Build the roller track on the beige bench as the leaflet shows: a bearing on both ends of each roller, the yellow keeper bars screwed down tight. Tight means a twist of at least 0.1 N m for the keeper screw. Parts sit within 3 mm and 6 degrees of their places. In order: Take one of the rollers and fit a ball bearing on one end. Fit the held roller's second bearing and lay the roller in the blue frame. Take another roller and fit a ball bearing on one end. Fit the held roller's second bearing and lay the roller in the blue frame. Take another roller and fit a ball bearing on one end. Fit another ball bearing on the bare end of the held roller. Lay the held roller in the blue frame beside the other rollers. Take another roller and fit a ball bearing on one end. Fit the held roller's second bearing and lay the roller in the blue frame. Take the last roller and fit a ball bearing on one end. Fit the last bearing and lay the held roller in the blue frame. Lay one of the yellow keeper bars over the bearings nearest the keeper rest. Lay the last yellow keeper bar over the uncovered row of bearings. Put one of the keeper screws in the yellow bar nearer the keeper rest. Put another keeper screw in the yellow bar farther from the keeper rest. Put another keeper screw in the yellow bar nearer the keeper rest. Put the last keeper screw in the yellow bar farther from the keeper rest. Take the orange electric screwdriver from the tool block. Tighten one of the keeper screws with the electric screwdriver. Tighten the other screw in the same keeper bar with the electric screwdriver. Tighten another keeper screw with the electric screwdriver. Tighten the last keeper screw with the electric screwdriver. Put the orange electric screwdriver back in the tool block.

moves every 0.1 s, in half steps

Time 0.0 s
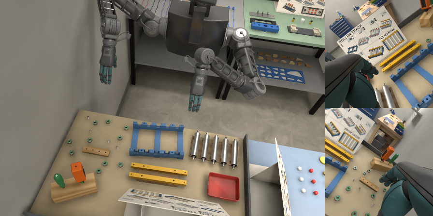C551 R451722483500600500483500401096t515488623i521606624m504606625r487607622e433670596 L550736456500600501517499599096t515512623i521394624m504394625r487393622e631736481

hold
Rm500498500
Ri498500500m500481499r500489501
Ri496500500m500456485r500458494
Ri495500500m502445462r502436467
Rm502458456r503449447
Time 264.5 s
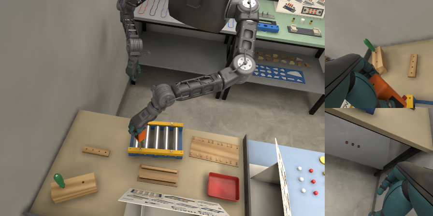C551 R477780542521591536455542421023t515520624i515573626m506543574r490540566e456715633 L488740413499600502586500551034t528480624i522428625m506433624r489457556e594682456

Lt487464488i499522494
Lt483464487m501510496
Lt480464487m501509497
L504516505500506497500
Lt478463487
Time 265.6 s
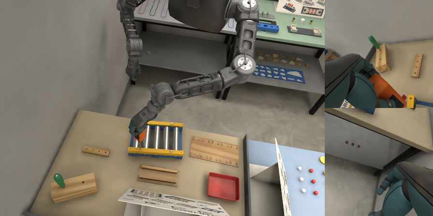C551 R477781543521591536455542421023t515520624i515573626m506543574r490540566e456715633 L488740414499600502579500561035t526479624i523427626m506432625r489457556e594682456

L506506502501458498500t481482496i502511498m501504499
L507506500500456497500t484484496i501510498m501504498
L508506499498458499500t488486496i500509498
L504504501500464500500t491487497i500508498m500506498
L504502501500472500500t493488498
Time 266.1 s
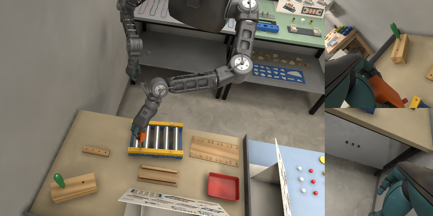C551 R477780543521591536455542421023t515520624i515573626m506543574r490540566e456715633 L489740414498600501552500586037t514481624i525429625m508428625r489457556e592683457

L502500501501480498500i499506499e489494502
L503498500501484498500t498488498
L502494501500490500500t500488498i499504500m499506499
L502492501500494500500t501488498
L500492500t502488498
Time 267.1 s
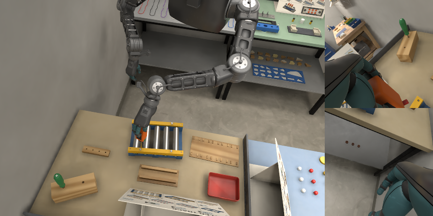C551 R477781543521591536455542421023t515520624i515573626m506543574r490540566e456715633 L490739414499600501542499591037t513481624i524429626m507428626r489457556e590682457

hold
L498496499t503489499
hold
hold
hold
L512480501498506499500t502485497i499507498m499508497
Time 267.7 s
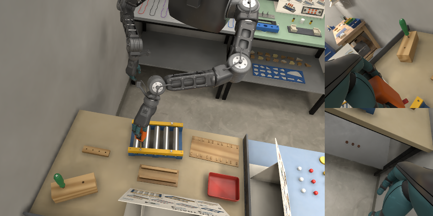C551 R477781543521591536455542421023t515520624i515573626m506543574r490540566e456715633 L490739414499600501542499591038t515482625i524429626m507429626r489457556e589682457

L530464499498514499500t503473493i498512496m499513495r501500501
L561464497500528500500t504462487i497518494m499518492
L588478497500540500500m499518493
L604490499498550499500t504462487i498519495m499519493r500500499e627486491
L606492500498552499500e626482500
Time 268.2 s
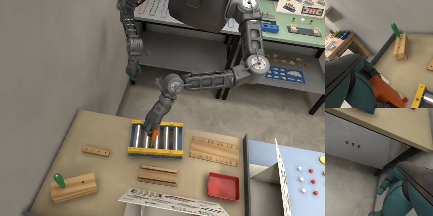C551 R477781543521591536455542421023t515520624i515573626m506543574r490540566e456715633 L506733414500600500565500576036t516480625i523429625m507429625r490457557e610679454

L603494501500550500500e613484508
L597496499500546500500e603486515
L574504500500534500500
L547512500501520498500
L522512501
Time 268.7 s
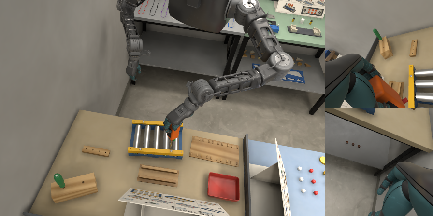C551 R477781543521591536455542421023t515520624i515573626m506543574r490540566e456715633 L526733414500600500586500551036t516480625i524429625m507430625r490457556e632676457

hold
hold
hold
hold
L500502497
L499512492
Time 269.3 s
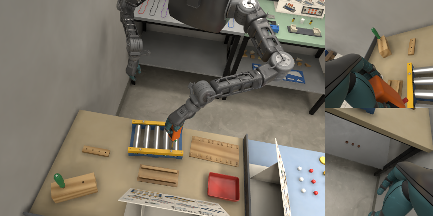C551 R477781543521591536455542421023t515520624i515573626m506543574r490540566e456715633 L527734414500600500586500550036t516480625i524429625m507430625r490457556e633676457

L499518492
L499518494
L500514497
L500512500
L500512500
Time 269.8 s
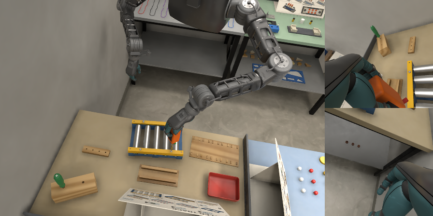C551 R477781543521591536455542421023t515520624i515573626m506543574r490540566e456715633 L527738412500600500586500550036t516480625i524429625m507430625r490457556e632678457

L500514500
L502516501
hold
hold
Lt502462486
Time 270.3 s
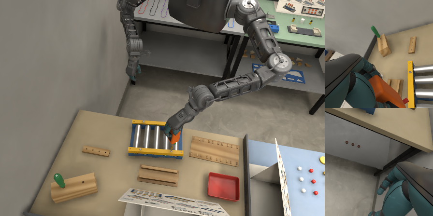C551 R477781542521591536455542421023t515520624i515573626m506543574r490540566e456715633 L527739412500600500586500550035t516480625i524429625m507430625r490457556e631678457

hold
hold
hold
L503516502
hold
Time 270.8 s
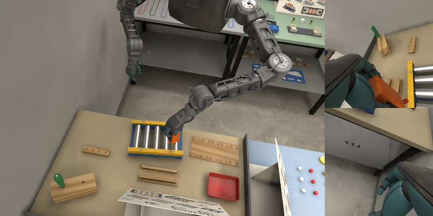C551 R477781542521591536455542421023t515520624i515573626m506543574r490540566e456715633 L527739412500600500586500550035t516480624i524429625m507429625r490457556e631678457

hold
hold
hold
L504516505
hold
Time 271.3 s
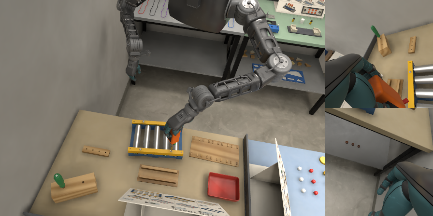C551 R477781542521591536455542421023t515520624i515573626m506543574r490540566e456715633 L527739412500600500586500550035t516480624i524429625m507429625r490457556e631679457

hold
hold
hold
hold
L505516504
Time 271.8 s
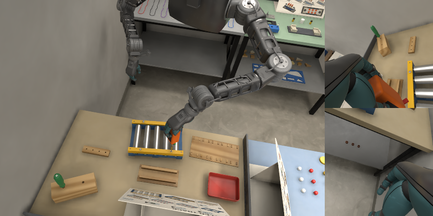C551 R477781542521591536455542421023t515520624i515573626m506543574r490540566e456715633 L527739412500600500586500550035t516480624i524429625m507429625r490457556e631679457

hold
hold
hold
hold
L503516502
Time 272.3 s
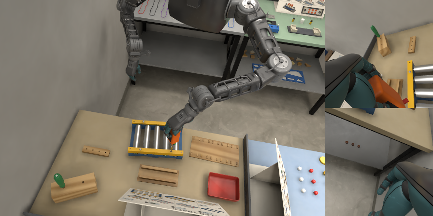C551 R477781542521591536455542421023t515520624i515573626m506543574r490540566e456715633 L527740412500600500586500550035t516480624i524429625m507429625r490457556e631679457

hold
hold
L504516505
hold
hold
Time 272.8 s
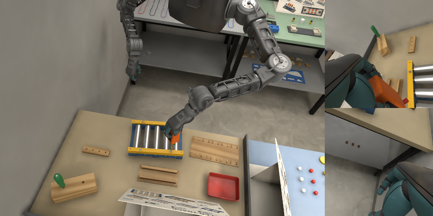C551 R477781542521591536455542421023t515520624i515573626m506543574r490540566e456715633 L527740412500600500586500550035t516480624i524429625m507429625r490457556e631679457

hold
hold
L503516502
hold
hold
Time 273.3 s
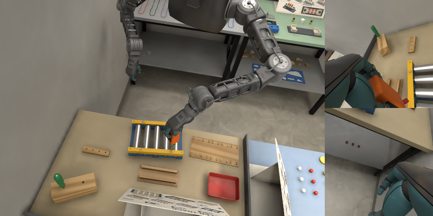C551 R477781542521591536455542421023t515520624i515573626m506543574r490540566e456715633 L527740412500600500586500550035t516480624i524429625m507429625r490457556e631679457

L504516505
Lt499463487i498521493
hold
Lt489464487i499523493m500514494
L504518508t485463487m500512495
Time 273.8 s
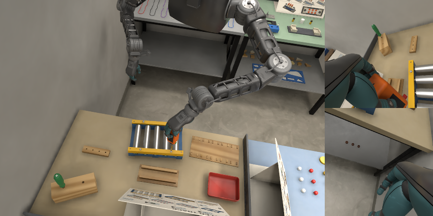C551 R477781542521591536455542421023t515520624i515573626m506543574r490540566e456715633 L527740411500600500585500552033t530479624i522428625m506434624r490457556e631679457

hold
L503518507500506500500t482463487
Lt480463487
hold
Lt479463486
hold
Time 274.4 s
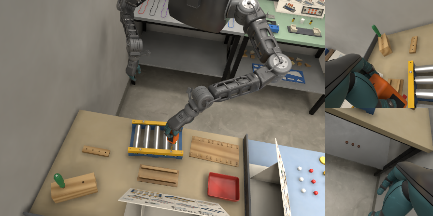C551 R477781542521591536455542421023t515520624i515573626m506543574r490540566e456715633 L527740412499600500585501552033t529479624i521428625m506434624r490457556e631679457

L504516505501504498500t478466488i501519495m501509497
L505512504501492498500t479472491i502516496m501506498r500499500
L505508504500480500500t480477494i502514497m501504499
L506506502498466499500t481480495i502512498m501504499
L507506500498458499500t483483496i501511498m501504499
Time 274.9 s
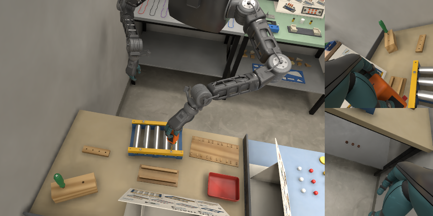C551 R477781543521591536455542421023t515520624i515573626m506543574r490540566e456715633 L527740412500600500576500565036t524480624i524427625m507431625r490456556e631680457

L507506500501454498500t486484496i500510498
L507506500500456500500t489486497i499509498m500506498
L504504501500464500500t492487498
L504502501500474500500t495488498i499507499
L504500501501480498500
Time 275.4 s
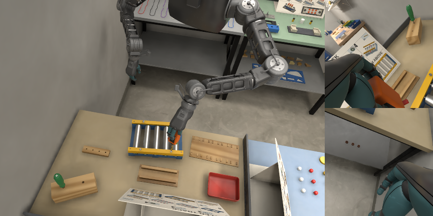C551 R477780543521591536455542421023t515520624i515573626m506543574r490540566e456715633 L528740412499600500550500587037t511481624i524430625m508429626r490456556e629682457

L503498500500484497500t500487498i499505499m499507498
L500494500500488500500t502487498
L500492500500494500500t503487498
L501492498
Lt503487498
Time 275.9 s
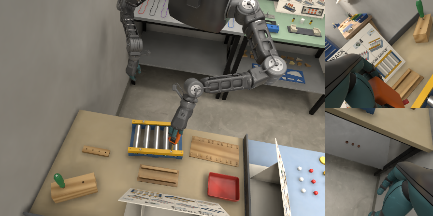C551 R477781543521591536455542421023t515520624i515573626m506543574r490540566e456715633 L529739412500600500542500591037t512482624i524430625m507429626r490456556e627682457

hold
hold
L500476517500506500500t504478495i499509498m499511496r500501501e511484498
L501460540500514500500t506466490i498515496m499517494e523476499
L502462573498528499500t506461487i498518495m499519493
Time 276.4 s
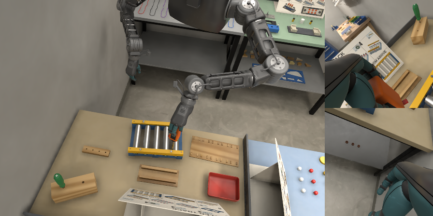C551 R477780543521591536455542421023t515520624i515573626m506543574r490540566e456715633 L528735415500600500546500589036t514481624i524430625m507429625r490457556e629680457

L502484600498542499500m499519493
L502494617498550499500r500500499
L500494619500550500500
L500492616501550498500t505462486
L502494610501546498500e524492508
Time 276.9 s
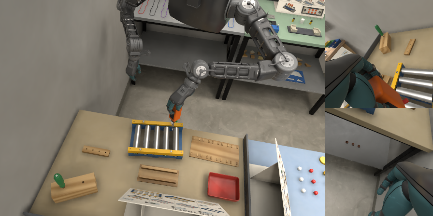C551 R477781543521591536455542421023t515520624i515573626m506543574r490540566e456715633 L529732443500600498577501564036t515480624i525430625m507429626r490457556e639679460

L501504587500534500500e514494505
L501512557500520500500
L500512527
L499504509
Li497520494m499520492
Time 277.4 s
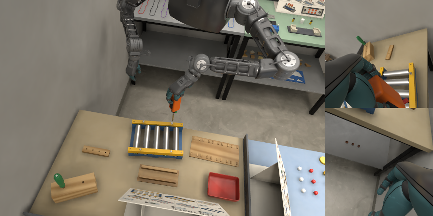C551 R477781543521591536455542421023t515520624i515573626m506543574r490540566e456715633 L529734456500600498587501550035t515480624i525429625m507429626r490457556e641679460

hold
hold
L500502500
L498512499
L498518499
L498518499t505462487m498520492
